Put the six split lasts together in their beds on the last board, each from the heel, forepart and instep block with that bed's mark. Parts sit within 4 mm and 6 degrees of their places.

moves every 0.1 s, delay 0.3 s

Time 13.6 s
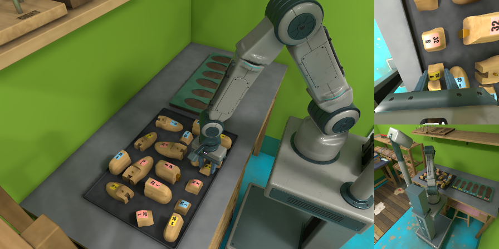C545 R520699387502600498418503557038e559555389

R443480478500501499500
R440490477e471522485
R439498478
R439503478500501501500
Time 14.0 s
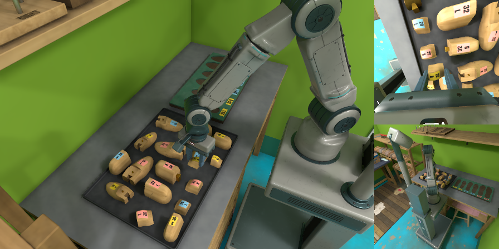C545 R506683383502600498418503557038e564552387

R439505479
R440506479
R445509480
R452512483500501501500
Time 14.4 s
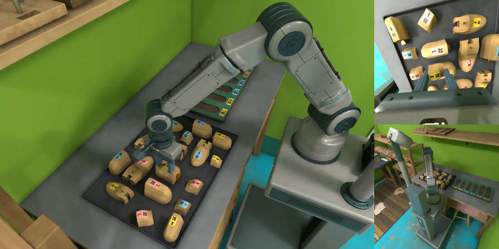C545 R481681373503600498419504559038e550564382

R465514488
R478514492
R488512495499500501500
R493510497
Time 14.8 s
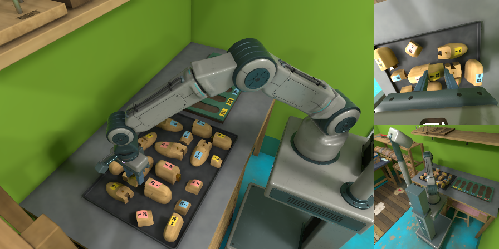C545 R458684365503600498420504559038e536582378

R496509499
R498507500
R499505500
R500503500
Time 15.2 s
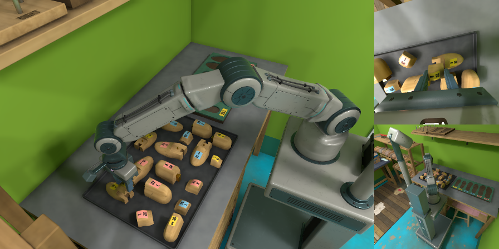C545 R451689362502600497420503560038e531591376

R500502500
hold
hold
hold
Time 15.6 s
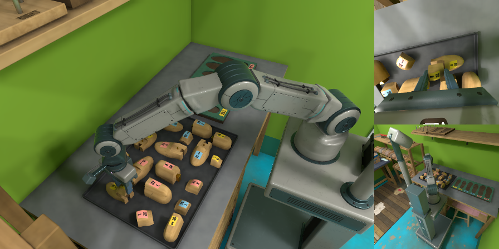C545 R451692362502600497420503560038e530593376

R500500500
R499502500501500500500
R498504500
R497505499501500501500
R498504500
R499503500
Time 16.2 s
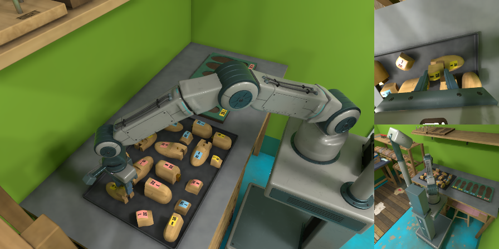C545 R450692362502600498420503560038e530593376

R500503501
R500504501
R500505500
R500505500
